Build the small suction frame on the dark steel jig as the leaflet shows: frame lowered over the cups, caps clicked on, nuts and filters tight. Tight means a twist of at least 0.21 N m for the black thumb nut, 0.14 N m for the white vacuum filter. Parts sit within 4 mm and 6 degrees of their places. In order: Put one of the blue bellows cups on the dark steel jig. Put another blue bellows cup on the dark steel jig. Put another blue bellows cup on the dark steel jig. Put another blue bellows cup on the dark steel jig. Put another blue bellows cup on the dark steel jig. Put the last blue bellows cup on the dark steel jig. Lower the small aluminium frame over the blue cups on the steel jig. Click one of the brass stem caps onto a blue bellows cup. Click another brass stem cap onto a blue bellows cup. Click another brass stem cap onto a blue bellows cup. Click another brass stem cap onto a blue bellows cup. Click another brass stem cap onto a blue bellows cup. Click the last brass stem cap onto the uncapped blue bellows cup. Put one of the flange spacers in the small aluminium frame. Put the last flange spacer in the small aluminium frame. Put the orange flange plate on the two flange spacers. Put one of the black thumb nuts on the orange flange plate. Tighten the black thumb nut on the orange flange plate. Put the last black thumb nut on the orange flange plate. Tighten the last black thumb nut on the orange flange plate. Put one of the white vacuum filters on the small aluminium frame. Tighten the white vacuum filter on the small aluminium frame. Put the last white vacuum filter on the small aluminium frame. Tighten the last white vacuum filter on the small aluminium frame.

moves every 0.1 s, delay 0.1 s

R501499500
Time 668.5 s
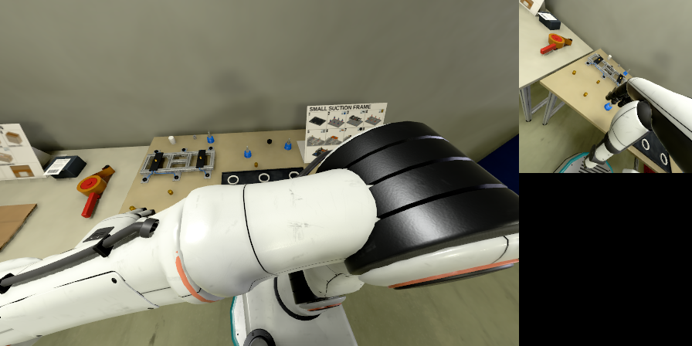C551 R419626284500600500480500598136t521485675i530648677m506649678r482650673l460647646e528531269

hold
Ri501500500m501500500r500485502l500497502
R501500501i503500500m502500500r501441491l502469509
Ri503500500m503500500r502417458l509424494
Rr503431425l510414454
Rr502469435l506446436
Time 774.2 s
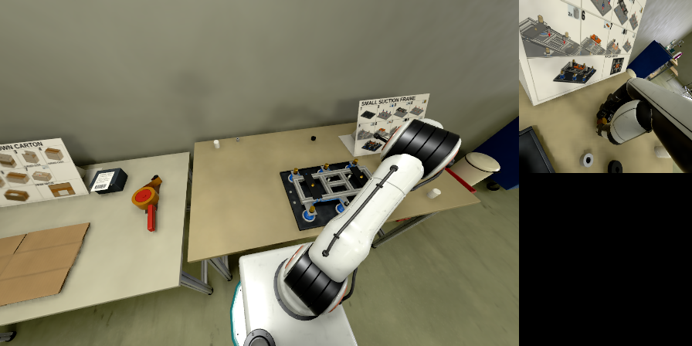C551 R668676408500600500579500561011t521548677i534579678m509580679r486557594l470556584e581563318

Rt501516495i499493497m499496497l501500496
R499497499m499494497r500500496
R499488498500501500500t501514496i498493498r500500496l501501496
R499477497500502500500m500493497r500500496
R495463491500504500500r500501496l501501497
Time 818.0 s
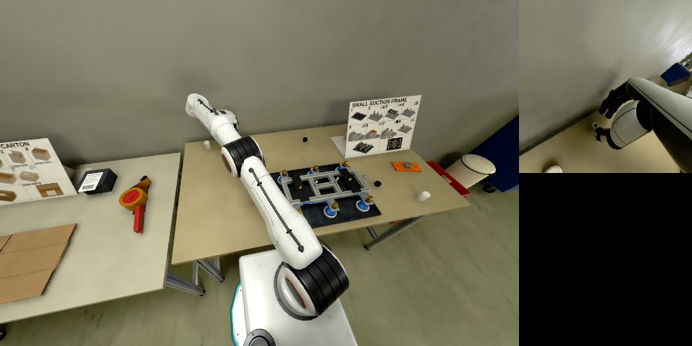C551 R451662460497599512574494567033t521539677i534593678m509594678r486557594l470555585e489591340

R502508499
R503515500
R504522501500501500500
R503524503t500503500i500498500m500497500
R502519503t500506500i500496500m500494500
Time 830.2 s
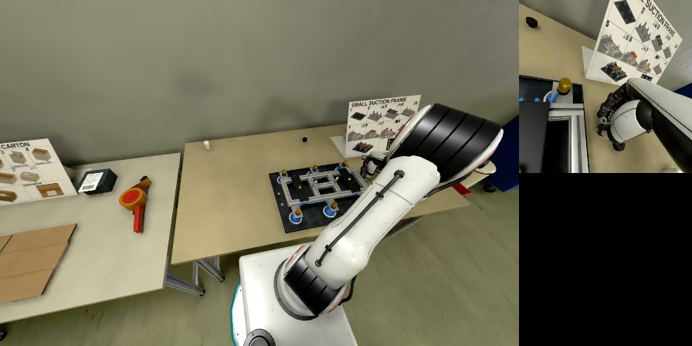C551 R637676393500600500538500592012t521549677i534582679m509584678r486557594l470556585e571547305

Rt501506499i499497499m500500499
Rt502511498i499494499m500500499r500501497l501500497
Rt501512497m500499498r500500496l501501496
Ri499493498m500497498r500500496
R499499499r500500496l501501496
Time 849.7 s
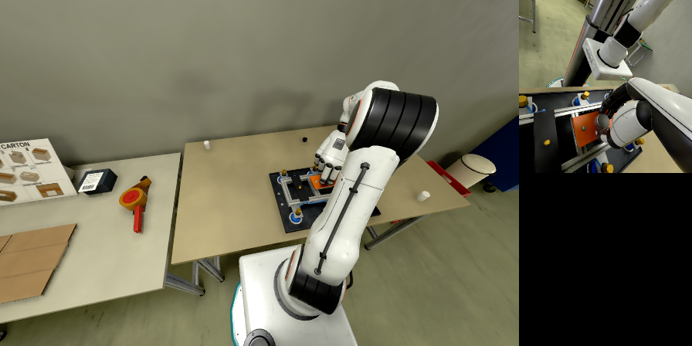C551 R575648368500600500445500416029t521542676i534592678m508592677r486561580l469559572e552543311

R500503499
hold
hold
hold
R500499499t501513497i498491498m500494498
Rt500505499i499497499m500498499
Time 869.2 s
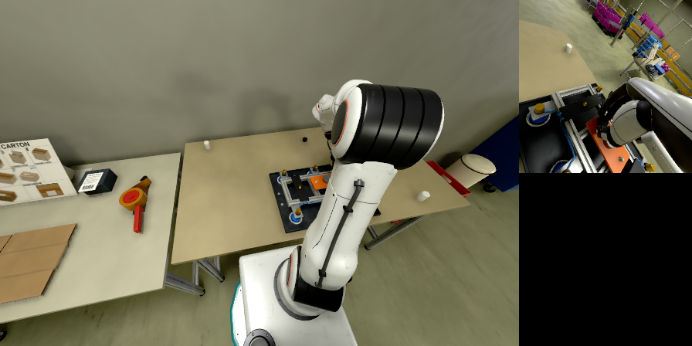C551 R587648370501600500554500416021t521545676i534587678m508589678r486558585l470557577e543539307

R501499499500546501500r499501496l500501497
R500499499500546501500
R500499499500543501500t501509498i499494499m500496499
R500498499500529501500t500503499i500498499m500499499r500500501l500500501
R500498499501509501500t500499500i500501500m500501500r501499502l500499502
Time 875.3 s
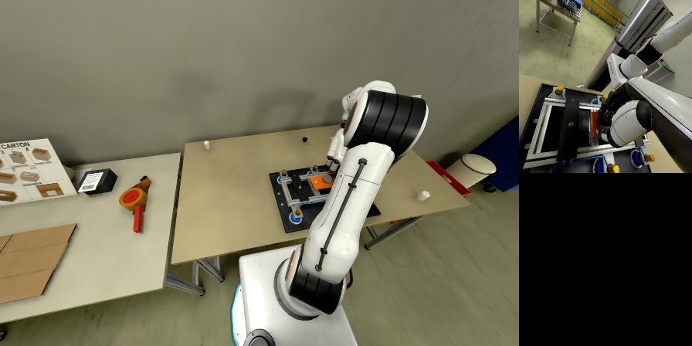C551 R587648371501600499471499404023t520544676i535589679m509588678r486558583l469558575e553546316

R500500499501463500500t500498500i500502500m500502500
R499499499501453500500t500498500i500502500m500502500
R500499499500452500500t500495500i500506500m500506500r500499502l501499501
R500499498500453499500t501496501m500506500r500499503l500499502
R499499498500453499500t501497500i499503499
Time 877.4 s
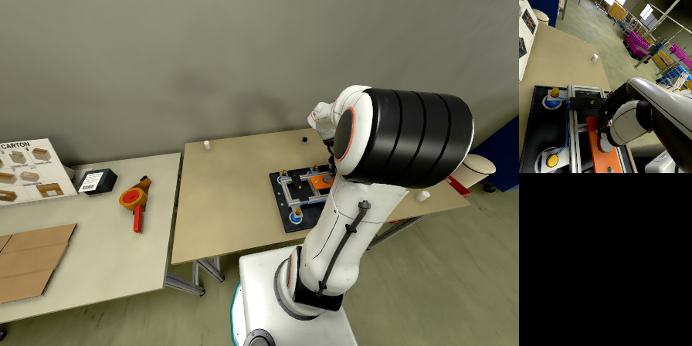C551 R586648370500600500591500457021t521546676i534588678m509588678r486557590l470556581e538533291

R500499500500520500500t501511497i499492498m500493498r500500496l501501497
R500499500500538500500r500501496l501501497
R500499501500545501500t501512497m500494498r500501496l500501497
R501499501500547501500r500501496l500501497
R501500501500546501500
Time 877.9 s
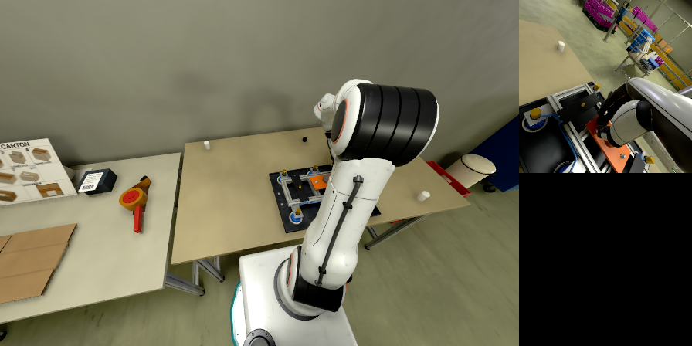C551 R587648370501600500547500412021t521545676i534587678m509588678r486558585l470558576e543539307

R500500500500546501500r500501496l500501497
R500499500500547501500
R501499500500544501500t501509498i499494498m500495498
R501499499500529501500t500503499i499498499m500499499r500500501l500500501
R500499499501509501500t500499500i500501500m500501500r500499502l500499502
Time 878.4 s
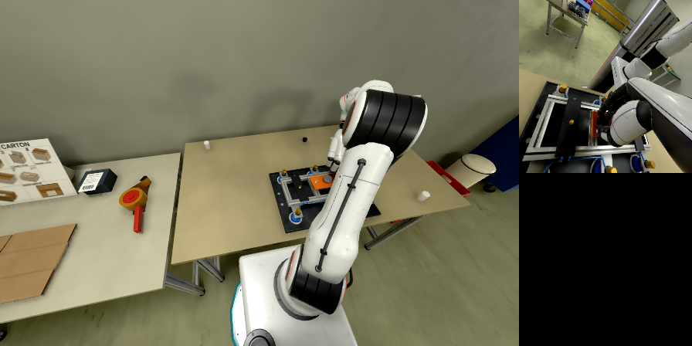C551 R587648371501600499474499403021t521545676i535587678m509588678r486559581l469559573e552546315

R499499499501483500500t500499500i500501500m500501500
R499499499501463500500t500498500i500502500m500502500r500500501
R498499499500454500500t500498500i500502500m500502500
R499499499500453499500t500494500i500507500m500506500r500500502l501500501
R500498499500452499500i499506500r500499506l501498504
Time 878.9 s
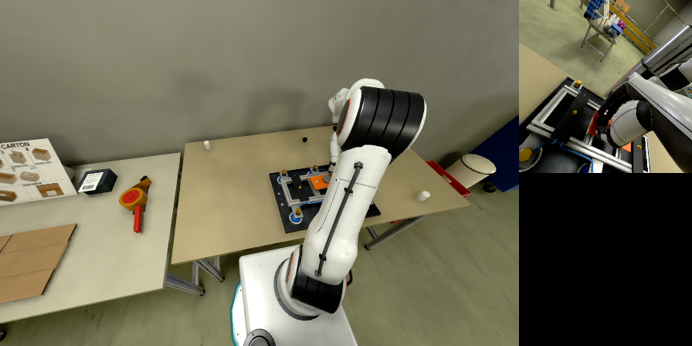C551 R587648370500600500523500403027t521543676i535591679m509591678r486558583l469558575e548543312

R500498498500453499500i499504500m500503500l501498504
R500498498500453499500i499500499r500500506l501498504
R499498499500456499500t500504500i500495499m500497500r500500506l501499506
R499499499500471499500t500505500i500494500m500495500
R499499499500488499500i500496500m500495500l500500503
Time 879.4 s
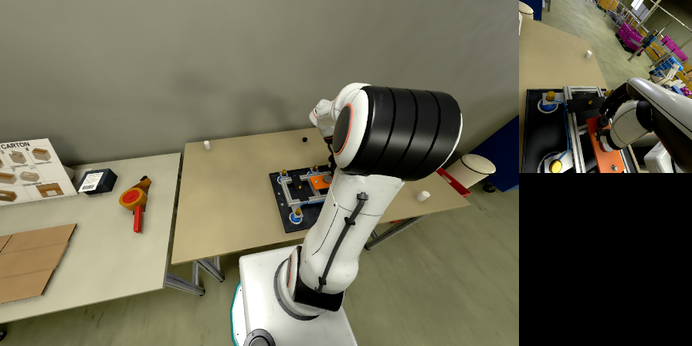C551 R587648370500600500589500455030t521541676i534592678m509593678r486557594l470555584e538533292

Rt500504500i500496500m500495500
Rt500503500i500495500m500495500
Rt500503500m500500499
R500500499t500501500i500499500m500498499
Rt501506498i499498498m500496498r500501497l500501498
Rt501508497i499497498m500495498r500500496l501501496
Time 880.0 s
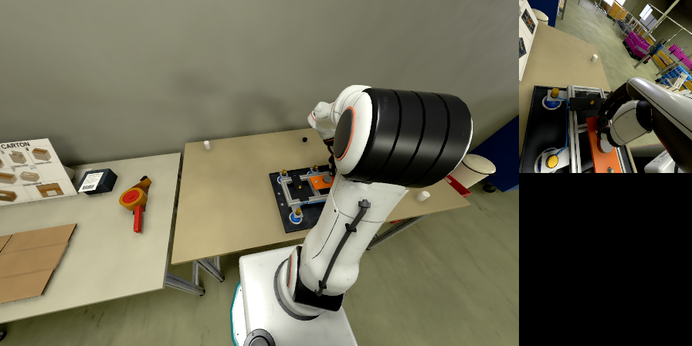C551 R587648370501600500590500457023t521544677i534588678m509589678r486557594l470555584e538533291

R500500499500503500500t501508498r500500496
R500499499501519500500i499496499m500495499r500500496l501501496
R501499500501537500500r500500496l501501496
R501500500500545501500t501509498r500500496
R501501500499547501500t501510497i500496499r499501496l500501497
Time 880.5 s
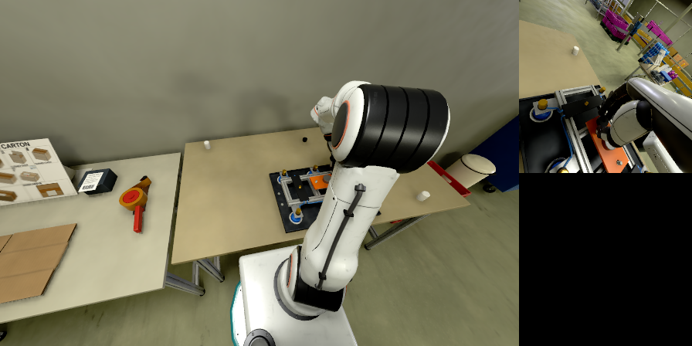C551 R587648370501600501568500427022t521545676i533588678m509588678r486557587l470557578e540535298

R501500500499546501500t501511497i500495499m500495498r499501496l500501497
R501500500500546501500t502512497r500501496l500501497
R501500499500546501500r500501496l500501497
R500500499500543501500t502508498i499496499m500496498r500501498
R500500499501529501500t500503500i500499500m500499500r500500501l500500501
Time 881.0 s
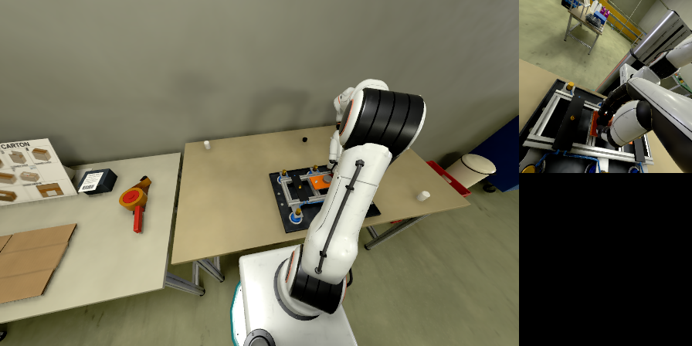C551 R587648370501600499480499402021t521545676i534588678m509588678r486558581l469559573e552546315

R500500498501509501500t500499500i500501500m500501500r500499502
R499500498501483500500t500499500i500501500m500501500
R499500499500462500500t500498500i500502500m500502500
R499499499500453500500t500498500i500503500m500503500
R500498499500453500500t500495500i500505500m500506500r500500502l500499502
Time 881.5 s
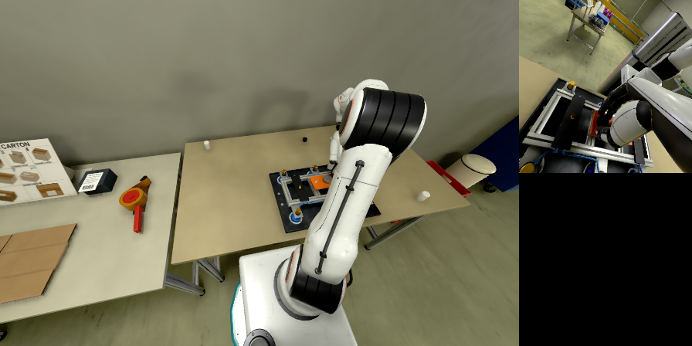C551 R587648370500600500516500401027t521542677i534590678m509590678r486557583l469558575e548542312

R499498499500452499500t500496500r499501505
R499498499500452499500r500500506l501497505
R498498499500453499500i499501500r500499506l501498505
R499498499501456499500t501499500r500499506l501498504
R499498499501473499500r500500503l500500502
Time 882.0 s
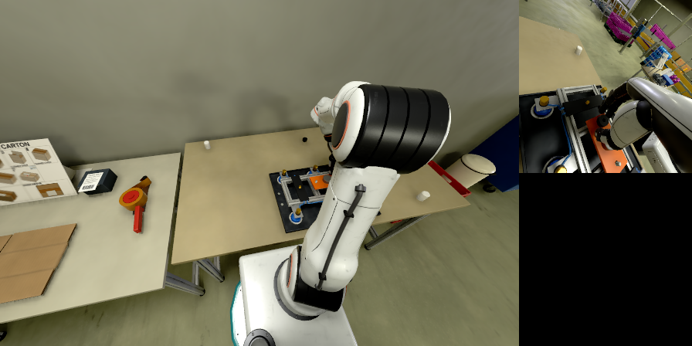C551 R587648370500600500586500449035t521538676i534594678m509595678r486557591l470555581e539534294

R499499499500490499500r500500502l500500503
hold
Rt500503500i500498500m500497500r500500501
R500499499t500505500i500495500m500495500l501500501
Rm500495500
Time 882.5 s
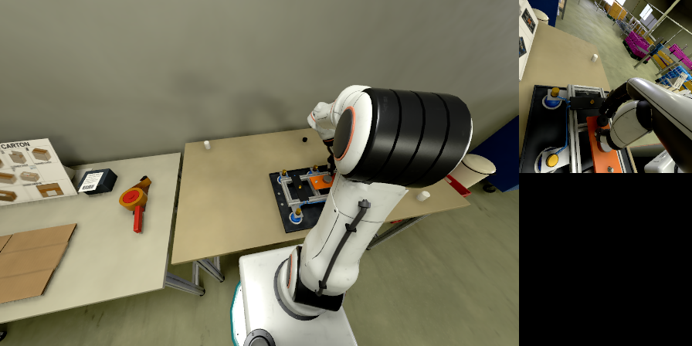C551 R586648370500600500590500457031t522540676i533592678m509593678r486557594l470555584e538533291

Rt500504500i500495500m500495500
Rt500504500i500499500m500495500
Ri500501500m500499500
Rt499500500i500501500
Rt500503499i500496499m499497499r500500499
Rt501508498i499493499m499494498r500500496l500501497
Rt501512497i499492498m500492497l501500496
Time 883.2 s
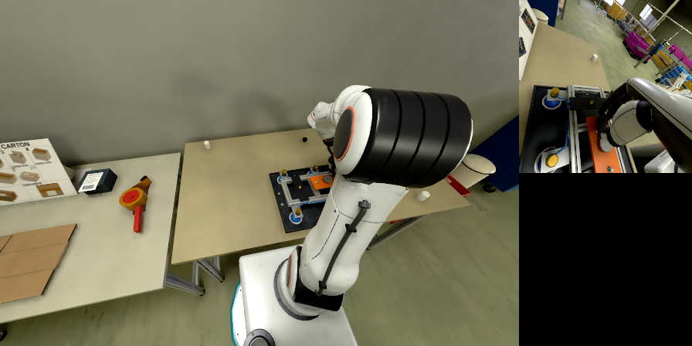C551 R586648370500600500590500457024t521545677i534590678m509589678r486557594l470555584e538533291

R500500499500503500500r500500496l501501496
R500499500501519500500t500507498i499496499m500495498r500500496l501501496
R501499500501537500500r500500496
R501500500500545501500t500508498i499496499r500501496l500501497
R500500500499547501500t501510497i500495498m500495498r500501496l500501497
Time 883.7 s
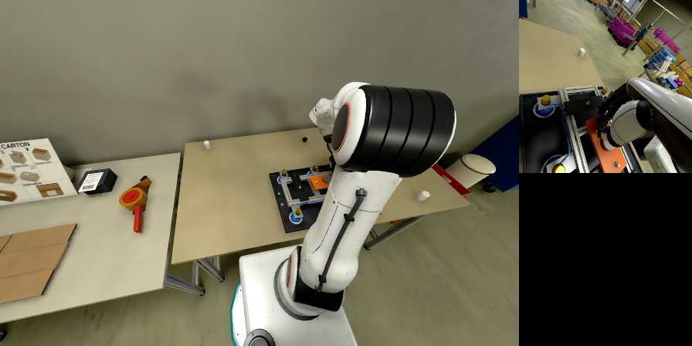C551 R587648370501600501575500433022t521545676i533588678m509588678r486557587l470557578e540535298

R501500500499547501500t501511497m500494498r499501496l500501497
R501501500500547501500t501512497i499494499r499501496l500501497
R501500499500546501500l500501497
R501500499500543501500t501509498i499496499m499495498l500501499
R501500499500528501500t500503499i500499499m500499499r500500501l500500501
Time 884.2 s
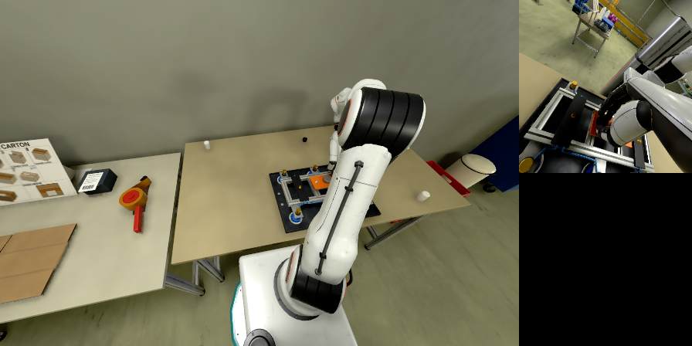C551 R587648370501600499487500401021t521546676i534588678m509588678r486558581l469559573e552546315

R501499499501509500500t500499500i500501499m500501500
R500499499501484500500t500499500i500501500m500501500
R499499499501463500500t501498500i500502500m500502500l501499501
R498499499500455500500t500498500i500503500m500503500
R499498499500453500500t500495500i500505500m500506500r500499502l501499502
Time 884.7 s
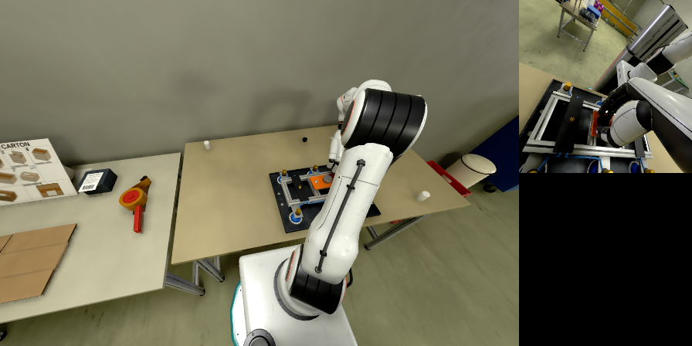C551 R587648370500600500506500400026t521543676i534590678m509590678r486558582l469558575e548543312

R500498499500453499500r500500505l501498504
R499498498500454499500t500496500r500499505l501497504
R499498498500453499500l501497504
R499498499500456499500t501503500i500497500m500497500r500500507l500500506
R499499499500472499500t501505500i500495500m500495500
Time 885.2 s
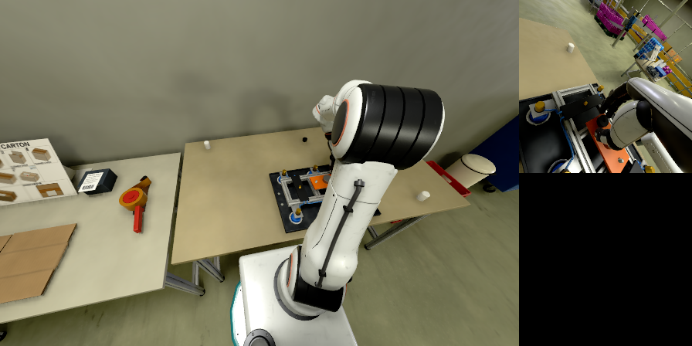C551 R587648370500600500581500442036t521538676i534595678m509595678r486556588l470554580e539534294

R499500498501489499500m500495500
R500500499501497500500t500504500i500495500m500495500
Rt500503500i500495500m500495500
Rt500503500i499500500m500495500
Rt500501499i499498499m500499499
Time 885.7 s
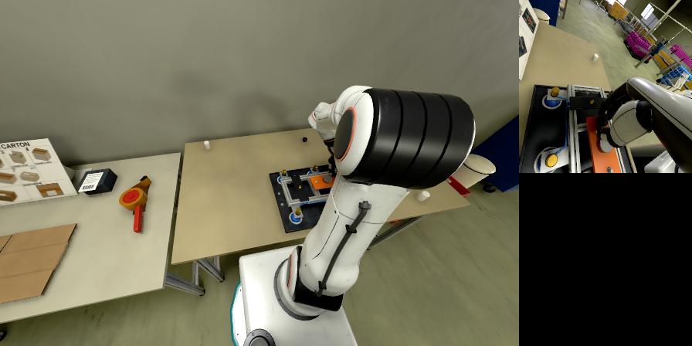C551 R586648370500600500591500458024t522543677i534589678m509589678r486557594l470556584e538533291

Rt500506498i499496498m500498498r500500498l501500498
Rt500508498i499494499m500497498r500500496l501501496
R499499500500503500500i499495499r500500496
R500499500500520500500r500500496l501501496
R501499500500538500500r500500496l501501497
R501499501500545500500t502508498m500496499r500501496l500501497
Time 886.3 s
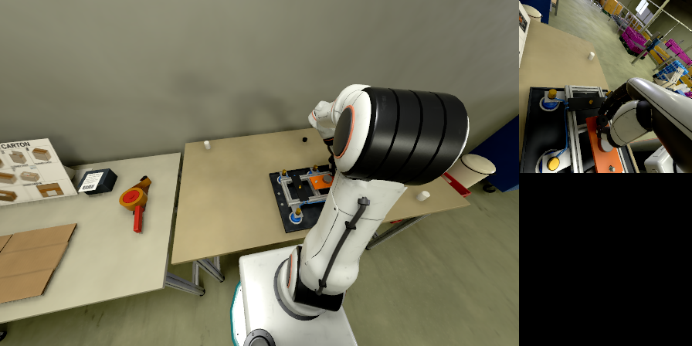C551 R587648370500600501580500440022t520544676i534588678m509588678r486557588l470557579e540535298

R501500500499547500500t502509498i499495499r500501496l500500497
R501500500499547501500t503510497i499494498m500495498r500501496l500501497
R501500500500547501500t503511497r499501496l500501497
R501499500501546501500r499501496l500501497
R501499499500543501500t502508498i499495499m500496499r500501498
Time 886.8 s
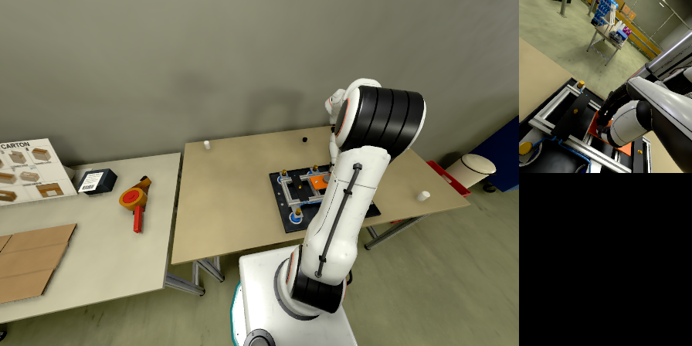C551 R587648370501600500504500400022t521545676i534588678m509587678r486558582l469558575e550544314

R501499499500529501500t500502500i500498500m500499500r500500501l500500501
R500498499501509501500t500499500i500501500m500501500r501499502
R500499499501483500500t500499500i500501500m500501500
R499499499501462500500t500498500i500502500m500502500r500500501
R499499499500454500500t500498500i500502500m500503500
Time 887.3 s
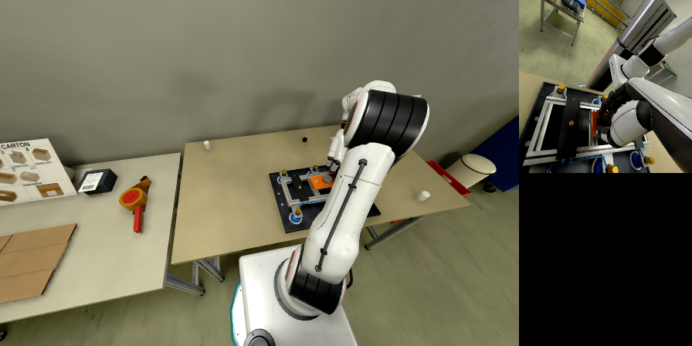C551 R587648371500600500489500401025t520543676i534590678m509589678r487558583l469559575e550544314

R500499499500452499500t500495500i500505500m500506500r500500502l501499502
R499499499500453499500t501496500r500499506l500499502
R499499498500453499500l501497505
R499499498500452499500r499500506l501498505
R499498498500456499500r499501504l501498504
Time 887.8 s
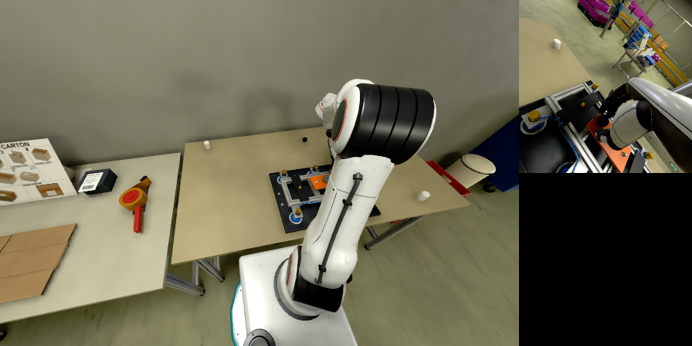C551 R587649370500600500572500430035t521539676i534595678m509595678r487557589l470556579e540535298

R499498499500473499500r500500503l500500503
Rr500500503l500500503
hold
R500500499t500502501i500496500m500497500
Rt500504501i500493500m500495500
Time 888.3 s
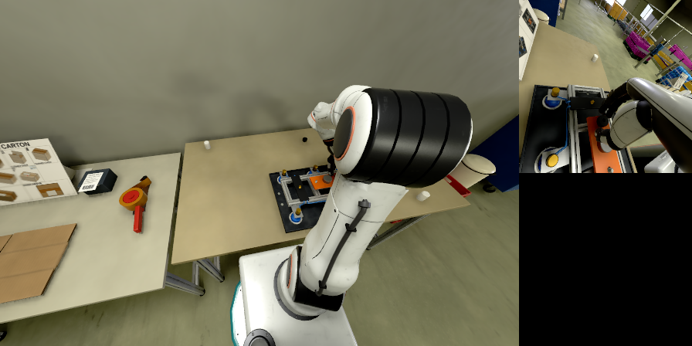C551 R586648370500600500591500458035t521539676i534595678m509595678r486557594l470555584e538533291

Rt500504500m500495500
Rt500506500i500493500m500495500
Rt500506500i500496500m500495500
Rt500505500i499498499m500498500
Rt500503499i499495499m500498499
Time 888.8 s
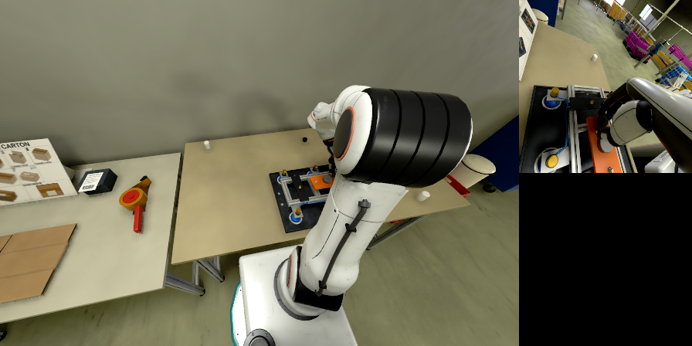C551 R586648370501600500590499457023t521544677i534588679m509589679r486557594l470555584e538533291

Rt501507497i499493498m500496498r500500497l500500498
Rt501512496i499491497m499494497r500500496l501501496
Rm499494497r500500496
R500499500500503500500r500500496l501501496
R500499500501519500500r500500496l501501497
R500499500501537500500t502512497m500495498r500500496l501501497
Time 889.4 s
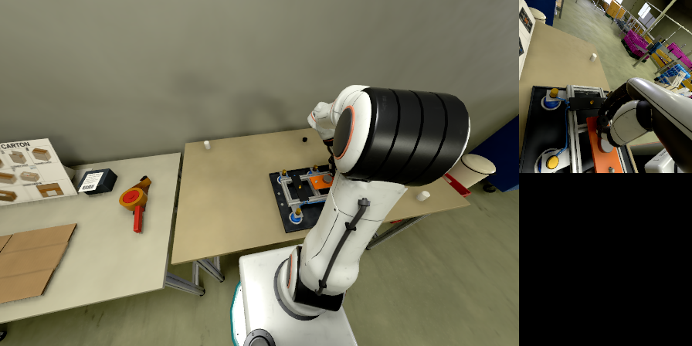C551 R587648370501600501584500446021t521545676i534587678m508588677r486557588l470557579e539534294

R501500501500545501500r500501496l500501497
R501500501499547501500
R501499500500546501500r500501496l500501497
R501499500500546501500
R501499500500547501500i498492498r499501497l500501497
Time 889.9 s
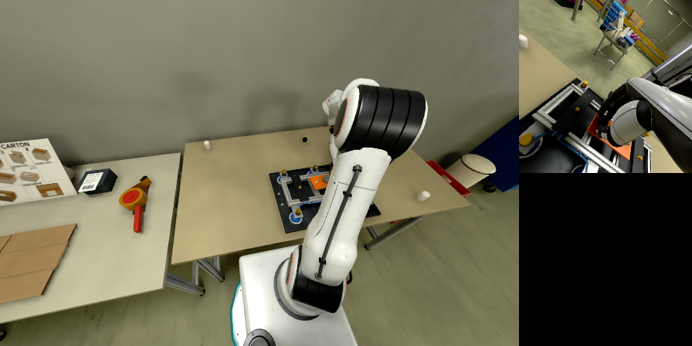C551 R587648370501600500514500401021t521545676i535587678m509588677r486558582l470558574e548543312

R500499500500544501500t502509498i499494499m500496499l500501499
R500499499500528501500t500503499i500498499m500499499r500500501l500500501
R500498499t500499500i500500499m500501500
R499499499501485500500t500499500i500501500m500501500
R499499499501464500500t500498500i500502500m500502500
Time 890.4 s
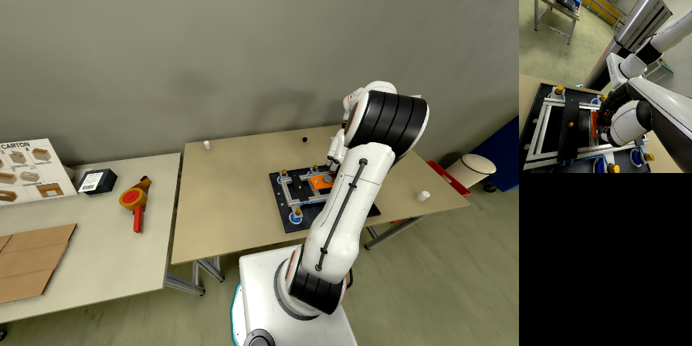C551 R587648371500600499474499404023t521544677i535588678m509589678r486558582l469559574e553546316

R498499499500455500500t500497500i500502500m500502500
R499499499500454499500t500494500i499506500m500506500r500499502l501499501
R500498500500454499500i499506500m500504500r500500505l500499502
R500498499500454499500i499504500m500503500r500500505l501497505
R499498498500454499500r499500505l501496505
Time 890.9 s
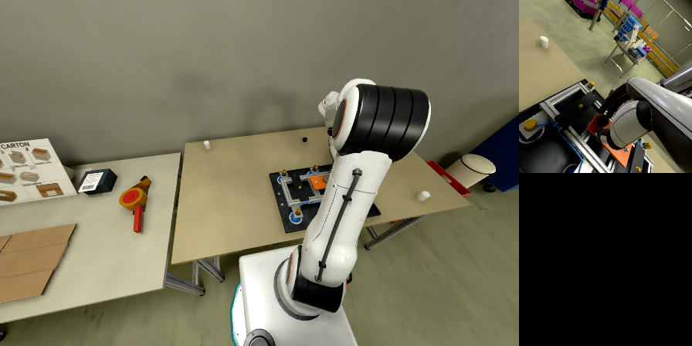C551 R587648371500600500561500421036t521538677i534595678m509595678r486558587l469557577e542538303

R499499498500457499500t501504500i500496500m500498500r499499507l501498508
R499499498500473499500t501506500i500494500m500496500
R499499499501488500500i500494500m500496500
Rt500504500i500494500m500495500r500500501l500501501
Rt500503500i500499499m500496500
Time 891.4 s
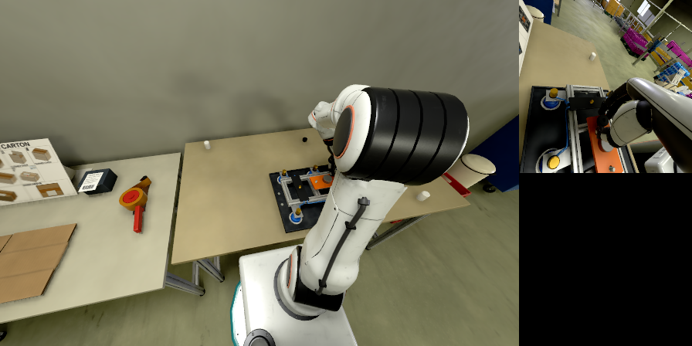C551 R586648370500600500589500455026t522544677i534590679m509591678r485557594l470555585e538534292

Rt500504500m500499500
Rt500502499i499496499m500499499
Rt500506498i499493499m500497498r500500497l501500497
Rt501510497i499491499m500494498r500500496l501501496
R500499499500503500500i499492498r500500496
R500499499500519500500t501508498i499494498m500496499r500500496l501501496
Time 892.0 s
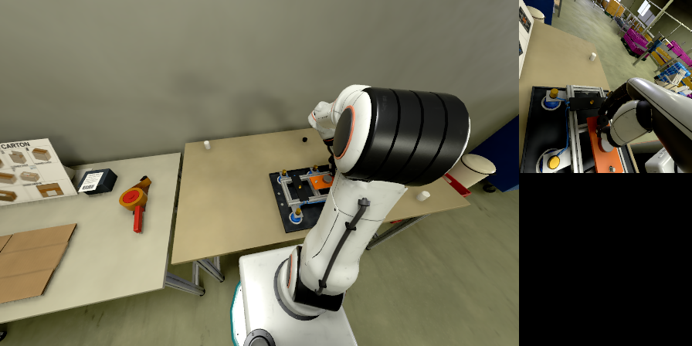C551 R586648370500600501589500454022t522545676i534588679m509589677r486557591l470556582e538534292

R501499500500536500500t500507498m500497499r500500496
R501500500499544500500t501508498r500501496l501501497
R501500499499545501500t501509498r500501496l500501497
R501500499500545501500t502511497i499494498m500496498r500501496l500501497
R501499499500545501500r500501496l500501497
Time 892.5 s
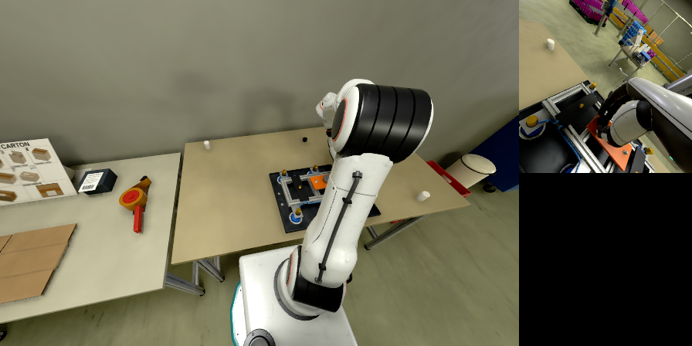C551 R587648370501600500545500411021t520545676i534587678m509588678r486558586l470558577e544539307

R501499499500545501500t503511497r500501496l500501497
R501500499500542501500t502508498i499495499m500497499r500501498
R501499499500528501500t501503500i499498500m500499500r500500501l500500501
R501499498501509501500t500499500i500501500m500501500r500499502
R500499498501484500500t500498500m500501500
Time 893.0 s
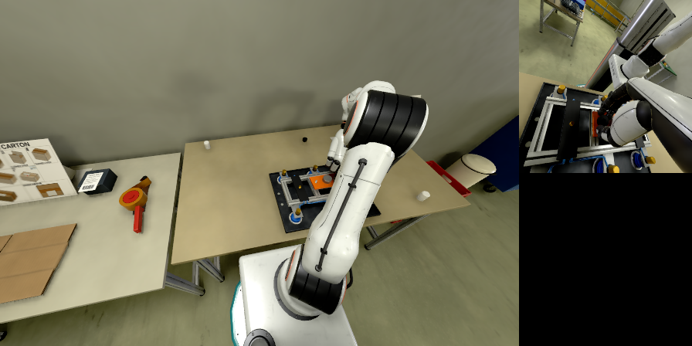C551 R587648371500600499471499404022t520545676i535588678m509589678r486559581l469559574e553546316

R499499499501463500500t500498500i500502500m500502500r500500501
R499499500500454500500t500498500i500503500m500502500
R499499499500453499500t500495500i500506500m500505500r500500502l500499502
R499499499500454499500m500504500r500499506l500500503
R499499499500453499500t501497500i499503500r500499506l501498506
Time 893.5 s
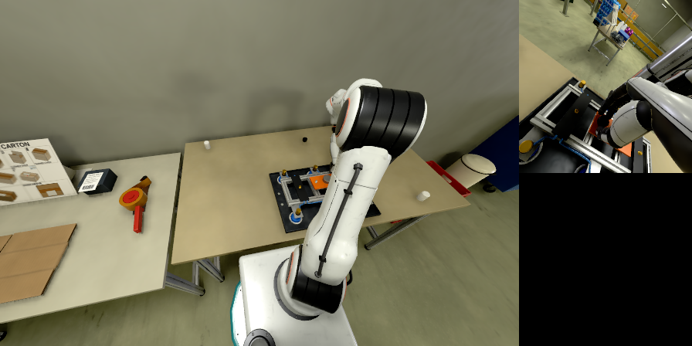C551 R587649370500600500532500405029t520541676i535592678m509592678r486558584l469558576e546541310

R499499499500453499500t501499500i499501500r500500506l501498505
R499499498500457499500r500500503l501498504
R499498498500474499500r500500503l500500503
Rl500500502
R499499500501499500500r499500502l500500502
